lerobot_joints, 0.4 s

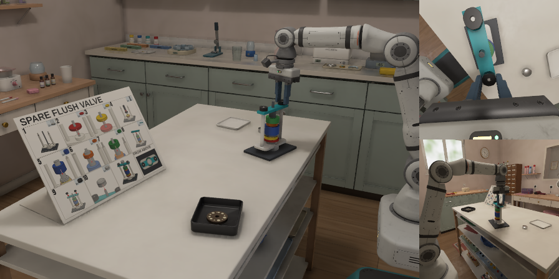R joints 7 13 81 0 86 114, 554 -61 187, 1 1 -100, 86 -52 0, 29. Torso joints 245. Base. Camera 261 1426 597, 34 -87 -35, -93 -36 0
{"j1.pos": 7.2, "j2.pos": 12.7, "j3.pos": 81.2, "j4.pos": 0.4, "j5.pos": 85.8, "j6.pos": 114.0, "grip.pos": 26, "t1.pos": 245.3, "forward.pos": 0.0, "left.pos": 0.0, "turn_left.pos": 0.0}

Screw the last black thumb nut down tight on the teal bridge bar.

{"j1.pos": 7.1, "j2.pos": 12.6, "j3.pos": 81.3, "j4.pos": 0.2, "j5.pos": 85.6, "j6.pos": 147.7, "grip.pos": 21, "t1.pos": 245.3, "forward.pos": 0.0, "left.pos": 0.0, "turn_left.pos": 0.0}
